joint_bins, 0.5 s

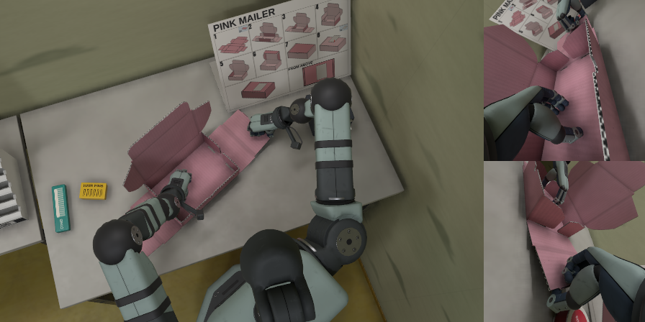R joints 119 34 -25 100 -52 -6 -77, 449 -340 816, 9 9 -99, 70 71 13, 4, tips 13 15 91, 16 26 70, 5 36 63, -9 33 56. L joints 117 -12 26 101 -1 16 -32, 460 -68 815, 0 -1 -100, -65 76 -1, 44, tips 12 -11 105, 18 -68 106, 4 -68 105, -10 -69 102. Torso joints 711. Base. Camera 75 55 2143, 24 -22 -95, -66 -75 0

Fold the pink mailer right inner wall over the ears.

137 124 123 136 128 128 129 11 128 128 128 128 128 128 128 128 128 128 128 128 128 128 128 128 128 128 128 94 128 129 128 128 128 128 127 127 129 128 128 128 128 128 128 128
